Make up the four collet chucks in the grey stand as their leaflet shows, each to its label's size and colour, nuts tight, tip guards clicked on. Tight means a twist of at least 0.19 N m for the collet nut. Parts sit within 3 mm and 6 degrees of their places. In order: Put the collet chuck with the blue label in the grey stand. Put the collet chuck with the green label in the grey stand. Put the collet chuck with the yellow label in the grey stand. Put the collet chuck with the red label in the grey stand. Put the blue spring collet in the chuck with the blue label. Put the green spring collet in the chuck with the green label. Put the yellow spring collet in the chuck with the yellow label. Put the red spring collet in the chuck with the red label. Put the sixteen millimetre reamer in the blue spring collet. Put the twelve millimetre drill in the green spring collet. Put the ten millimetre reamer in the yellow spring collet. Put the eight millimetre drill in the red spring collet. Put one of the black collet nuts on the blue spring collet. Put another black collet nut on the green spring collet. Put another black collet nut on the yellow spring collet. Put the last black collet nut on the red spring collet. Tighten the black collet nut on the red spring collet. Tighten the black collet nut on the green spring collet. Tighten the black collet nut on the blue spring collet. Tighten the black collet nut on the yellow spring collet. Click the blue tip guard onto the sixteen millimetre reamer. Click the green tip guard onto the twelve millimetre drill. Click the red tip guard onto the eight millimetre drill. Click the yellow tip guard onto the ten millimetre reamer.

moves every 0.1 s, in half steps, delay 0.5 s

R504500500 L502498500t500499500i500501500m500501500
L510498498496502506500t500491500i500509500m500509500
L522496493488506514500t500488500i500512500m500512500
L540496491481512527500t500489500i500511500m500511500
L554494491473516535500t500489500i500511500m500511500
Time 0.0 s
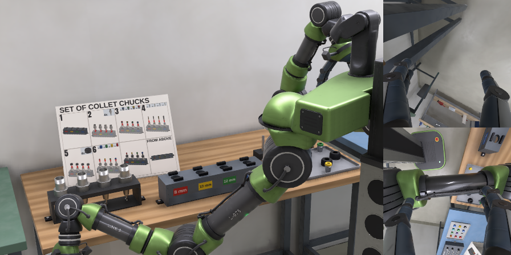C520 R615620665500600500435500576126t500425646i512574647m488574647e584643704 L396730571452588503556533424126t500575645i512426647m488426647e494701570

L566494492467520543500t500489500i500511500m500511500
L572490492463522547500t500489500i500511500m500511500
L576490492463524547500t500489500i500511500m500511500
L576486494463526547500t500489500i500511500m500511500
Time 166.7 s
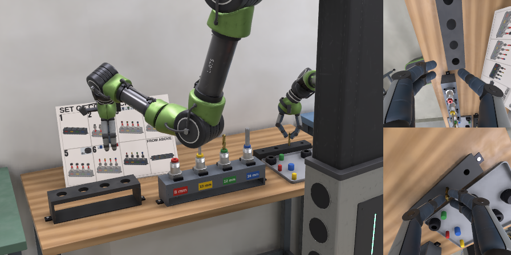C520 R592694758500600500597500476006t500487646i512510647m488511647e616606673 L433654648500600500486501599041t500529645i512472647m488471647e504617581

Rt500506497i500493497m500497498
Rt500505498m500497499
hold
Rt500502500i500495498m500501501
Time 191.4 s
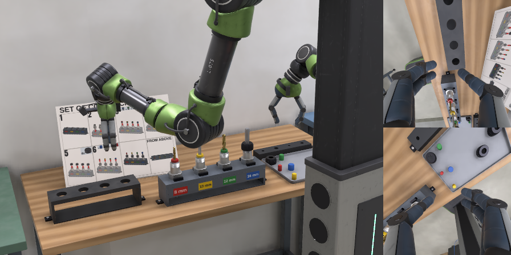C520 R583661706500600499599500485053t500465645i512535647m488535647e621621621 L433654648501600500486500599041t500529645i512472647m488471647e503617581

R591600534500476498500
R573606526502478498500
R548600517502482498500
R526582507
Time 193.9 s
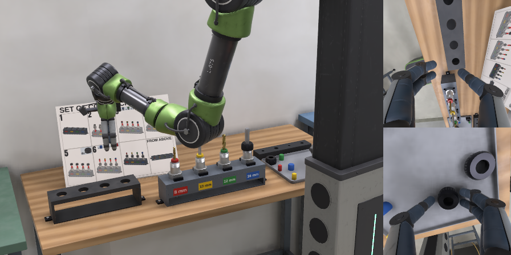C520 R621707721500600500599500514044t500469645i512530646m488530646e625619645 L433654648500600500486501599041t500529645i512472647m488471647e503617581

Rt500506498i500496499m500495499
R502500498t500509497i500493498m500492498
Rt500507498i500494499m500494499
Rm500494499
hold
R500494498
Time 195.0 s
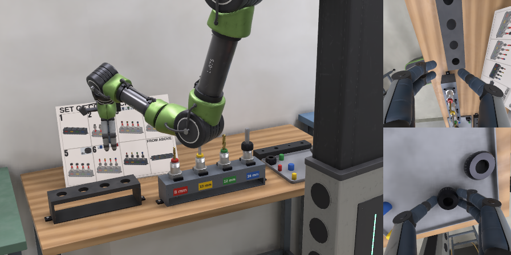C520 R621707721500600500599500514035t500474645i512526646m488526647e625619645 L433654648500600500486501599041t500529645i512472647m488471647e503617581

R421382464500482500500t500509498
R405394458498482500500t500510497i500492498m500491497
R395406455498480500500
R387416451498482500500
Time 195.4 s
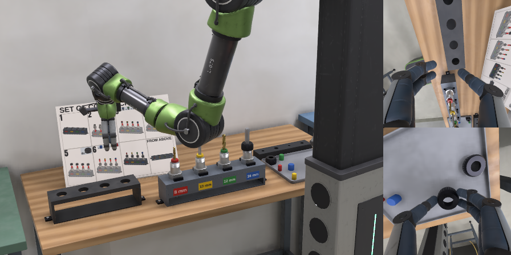C520 R619697721500600500598500517035t500474645i512526647m488526647e624619642 L433654648500600499486501599041t500529645i512472647m488471647e503617581

R381424449500480502500m500491498
R377430447500480502500
R375436445500478502500
R372442443498476502500
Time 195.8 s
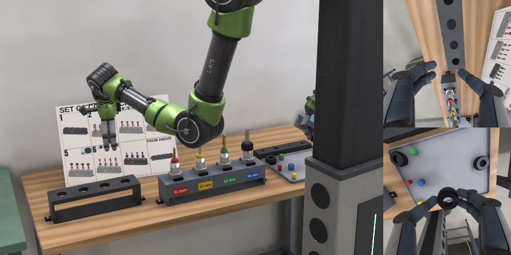C520 R607678716501600501596499527034t500474645i512526646m488526646e621621634 L433654648500600500486501599041t500529645i512472647m488471647e503617581

R370448443498476502500
R368452443498474502500
R367456445500474502500
R364460444500474502500
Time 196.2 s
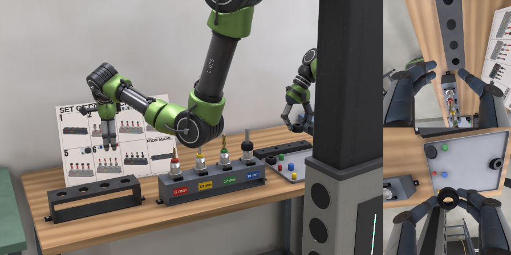C520 R588666708501600501593499538034t500475645i512526646m488526646e620621630 L433654648500600499486501599041t500529645i512472647m488471647e503617581

R364464444500472502500
R362470442498472502500
R362478442498472502500
R366490443498474502500
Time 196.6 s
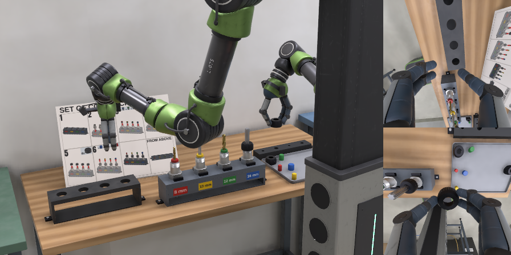C520 R567657699501600500587499550034t500475645i512526646m488526646e617621630 L433654648500600500486501599041t500529645i512472647m488471647e503617581

R375502447500476502500
R405520460500480502500
R437534474500484502500
R470532487500490502500
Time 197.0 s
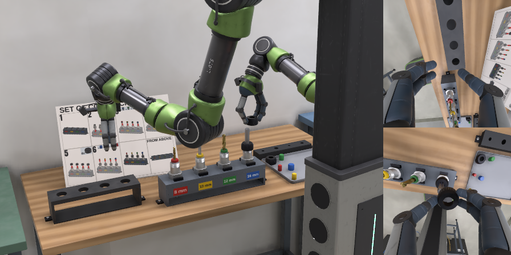C520 R545652689501600501578499563034t500475645i512526646m488526646e611620635 L433654648500600500486501599041t500529645i512472647m488471647e503617581

hold
hold
hold
hold
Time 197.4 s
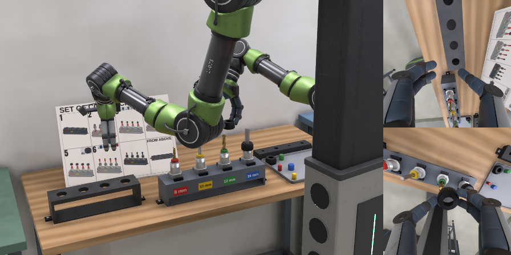C520 R526653681501600501569499572034t500475645i512526646m488526646e602618639 L433654648501600500486501599041t500529645i512472647m488471647e504617581

hold
hold
hold
hold
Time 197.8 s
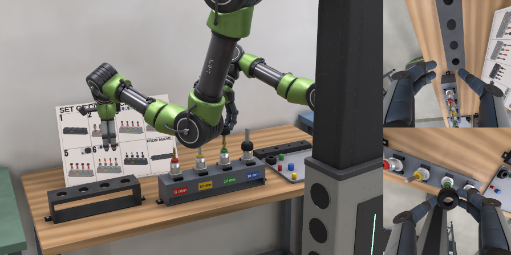C520 R523656680501600501567499574034t500475645i512526646m488526646e600618639 L433654648501600500486500599041t500529645i512472647m488471647e504617581

R504498500
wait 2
R504506498500494500500
R502514498500486500500
R502528498498476500500
R502538498498466500500
R502548498500462502500
R502552498500458502500
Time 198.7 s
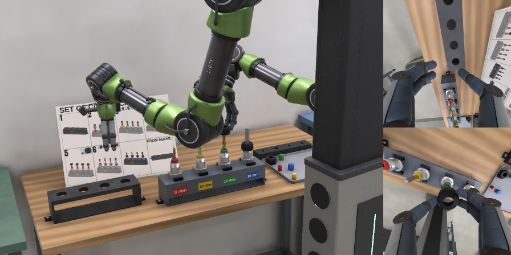C520 R523656681500600501567499574034t500475645i512526646m488526646e600618639 L433654648501600500486500599041t500529645i512472647m488471647e504617581

R502556498500456502500
R504554498500452500500
R504546498500452500500
R502534498500452500500
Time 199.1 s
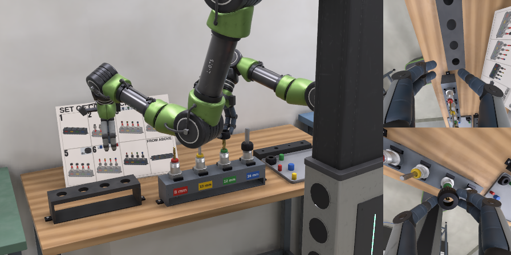C520 R523661680501600500556500583034t500475645i512526646m488526646e599617640 L433654648501600500486500599041t500529645i512472647m488471647e504617581

R502522498500456500500
R502514498500464500500
R502508498500476500500
hold
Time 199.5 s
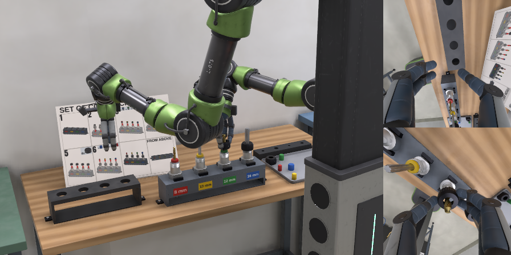C520 R523671680500600500533500594034t500475645i512526646m488526646e597616642 L433654648501600500486500599041t500529645i512472647m488471647e504617581

hold
hold
hold
R504498502500550500500t500511497i500490497m500489497
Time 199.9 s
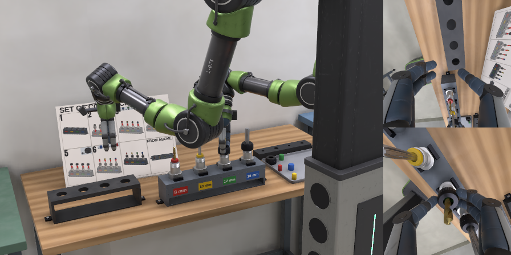C520 R523675680500600500510500599034t500475645i512526646m488526646e593615644 L433654648501600500486500599041t500529645i512472647m488471647e504617581

R504496502500600500500
R504496502500640500500
R504496502498654502500i500491498
R504496500498658502500
R504496500500660502500
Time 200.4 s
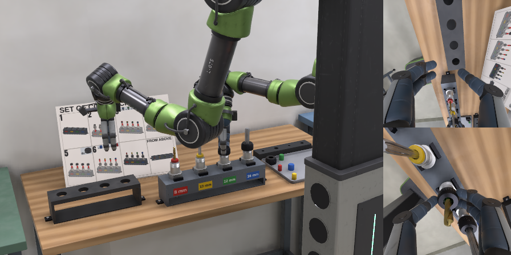C520 R523675680500600500507500600034t500475645i512526646m488526646e593614644 L433654648501600500486500599041t500529645i512472647m488471647e504617581

R502496498500656502500
R500496498502648504500
R500496498502610504500
R500496498502566504500
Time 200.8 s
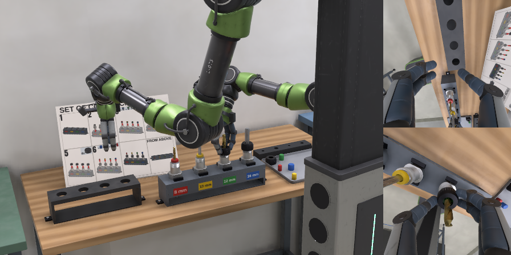C520 R523675681501600500564499577034t500474645i512525646m488525646e601618639 L433654648501600500486500599041t500529645i512472647m488471647e504617581

R500496498502528504500
hold
hold
hold
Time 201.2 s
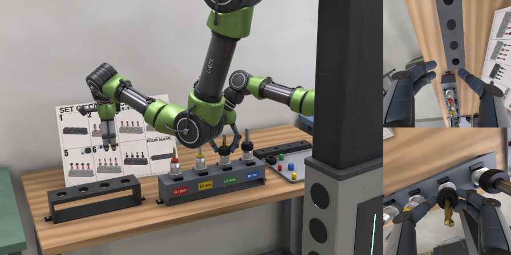C520 R524675681502600499600498501034t500474645i512525646m488525646e610620630 L433654648501600500486501599041t500529645i512472647m488471647e503617581

hold
hold
Rt500507499i500495499m500494499
Rt500501500i500499500m500499500
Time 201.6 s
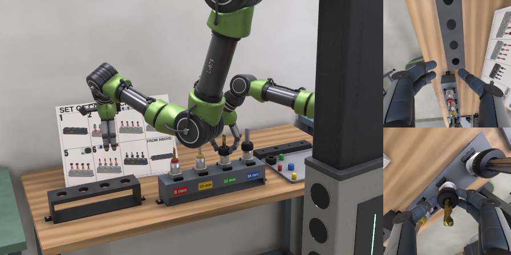C520 R524675681500600499596500473034t500474645i512525646m488525646e612621628 L433654648501600500486501599041t500529645i512472647m488471647e503617581

Rt500499500i500501500m500501500
Rt500498500i500503500m500503500
Rt500497500i500504500m500504500
Rt500493500i500507500m500507500
hold
Rt500495500i500505500
hold
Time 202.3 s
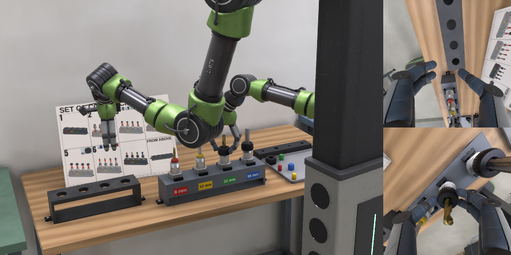C520 R523675681500600500596500472037t500472645i512526647m488527647e612621628 L433654648501600500486500599041t500529645i512472647m488471647e503617581

hold
hold
R502496500
R502484500
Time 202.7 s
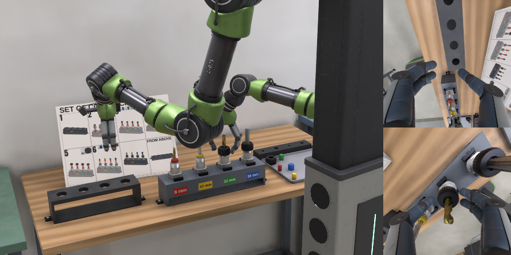C520 R523675681500600500596500472049t500466645i512533647m488533647e612621628 L433654648501600500486500599041t500529645i512472647m488471647e503617581

R502460500500502500500
R502430498500506500500
R504406498500508500500
R510398502500512500500
R526412509500512500500
R551438523500514500500
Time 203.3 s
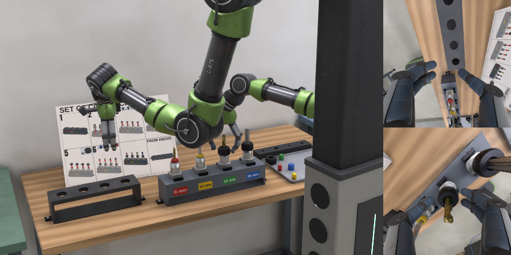C520 R523674681500600500596500472052t500465645i512534646m488534647e612621628 L433654648501600500486500599041t500529645i512472647m488471647e503617581

R581464540500514498500
R607482553500516498500
R622496561500518498500
R628506561500518500500
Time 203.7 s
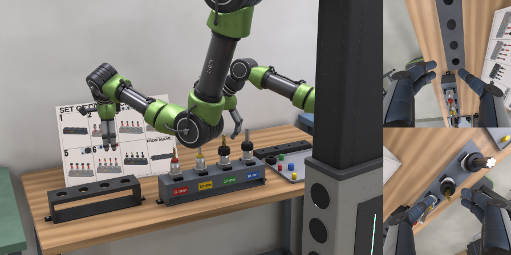C520 R524660681499600500595501468052t500465645i512534646m488534647e611621628 L433654648501600500486500599041t500529645i512472647m488471647e503617581

R628514563500520500500
R626518563500518500500
R626522563502518498500
R626524561502518498500
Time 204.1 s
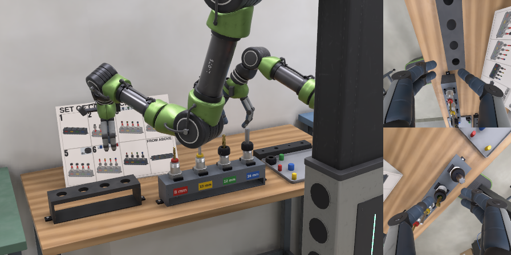C520 R536653688500600500592500460052t500465645i512534646m488534647e615621627 L433654648501600500486500599041t500529645i512472647m488471647e503617581

R626526561502518498500
R624530561500520498500
R624534561500522498500
R624536561500522498500
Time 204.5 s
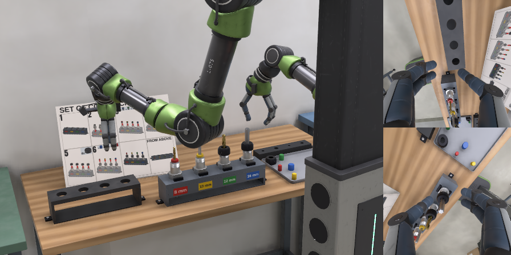C520 R556655698499600499587500451052t500465645i512534646m488534647e621621622 L433654648501600500486500599041t500529645i512472647m488471647e503617581

R622538561502522500500
R622540561502522500500
R622544561502522498500
R620548561502522498500
